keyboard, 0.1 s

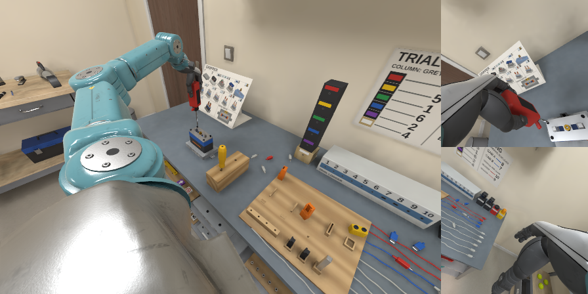R 502 180 -318, 0 100 0, 87 0 49, 96, tips 15 -12 123, 21 106 124, 4 106 125. L -115 301 728, -2 100 1, -43 0 -90, 36, tips 15 -21 124, 22 -71 126, 5 -72 126. Base. Head 61 40. Camera 585, 0 65 76, 100 0 0

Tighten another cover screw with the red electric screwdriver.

L> f1 x14 thumb 1 0 0 index 0 1 0
